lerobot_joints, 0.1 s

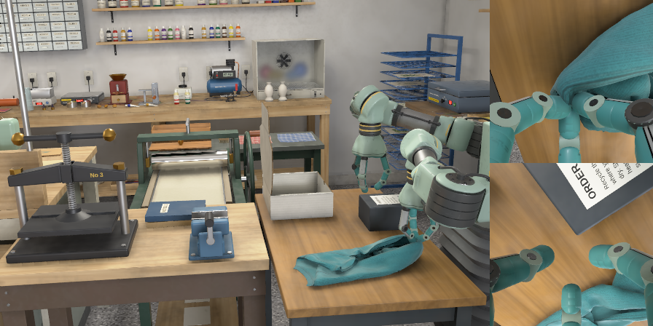R joints 105 36 -82 114 -116 125 102, 419 -147 143, 0 0 -100, -41 91 0, 34, tips 0 -25 147, 22 13 146, -22 13 147. L joints 94 22 -81 126 -121 118 89, 352 51 61, 0 0 -100, 91 41 0, 0, tips 0 9 144, 5 -6 142, -5 -5 143. Torso joints 266. Base. Camera 853 1266 622, -6 -96 -27, -100 7 -3
{"right_j1.pos": 105.2, "right_j2.pos": 36.4, "right_j3.pos": -81.8, "right_j4.pos": 114.2, "right_j5.pos": -115.7, "right_j6.pos": 125.0, "right_j7.pos": 102.0, "right_grip.pos": 24, "right_thumb_x.pos": 0.0, "right_thumb_y.pos": -24.9, "right_thumb_z.pos": 146.7, "right_index_x.pos": 21.9, "right_index_y.pos": 12.6, "right_index_z.pos": 146.4, "right_middle_x.pos": -21.8, "right_middle_y.pos": 12.7, "right_middle_z.pos": 146.5, "left_j1.pos": 94.1, "left_j2.pos": 21.8, "left_j3.pos": -81.3, "left_j4.pos": 125.8, "left_j5.pos": -121.0, "left_j6.pos": 118.5, "left_j7.pos": 88.8, "left_grip.pos": 0, "left_thumb_x.pos": 0.0, "left_thumb_y.pos": 9.2, "left_thumb_z.pos": 143.8, "left_index_x.pos": 4.9, "left_index_y.pos": -6.2, "left_index_z.pos": 142.3, "left_middle_x.pos": -4.9, "left_middle_y.pos": -4.9, "left_middle_z.pos": 142.9, "t1.pos": 266.0, "forward.pos": 0.0, "left.pos": 0.0, "turn_left.pos": 0.0}

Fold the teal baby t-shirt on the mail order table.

{"right_j1.pos": 105.2, "right_j2.pos": 36.4, "right_j3.pos": -81.8, "right_j4.pos": 114.2, "right_j5.pos": -115.7, "right_j6.pos": 125.0, "right_j7.pos": 102.0, "right_grip.pos": 24, "right_thumb_x.pos": 0.0, "right_thumb_y.pos": -25.0, "right_thumb_z.pos": 146.7, "right_index_x.pos": 22.0, "right_index_y.pos": 12.6, "right_index_z.pos": 146.3, "right_middle_x.pos": -21.9, "right_middle_y.pos": 12.6, "right_middle_z.pos": 146.5, "left_j1.pos": 93.3, "left_j2.pos": 21.1, "left_j3.pos": -81.0, "left_j4.pos": 127.8, "left_j5.pos": -121.5, "left_j6.pos": 118.6, "left_j7.pos": 91.3, "left_grip.pos": 15, "left_thumb_x.pos": 0.0, "left_thumb_y.pos": -12.1, "left_thumb_z.pos": 129.9, "left_index_x.pos": -17.7, "left_index_y.pos": 10.2, "left_index_z.pos": 121.6, "left_middle_x.pos": 19.0, "left_middle_y.pos": 11.4, "left_middle_z.pos": 120.6, "t1.pos": 265.9, "forward.pos": 0.0, "left.pos": 0.0, "turn_left.pos": 0.0}
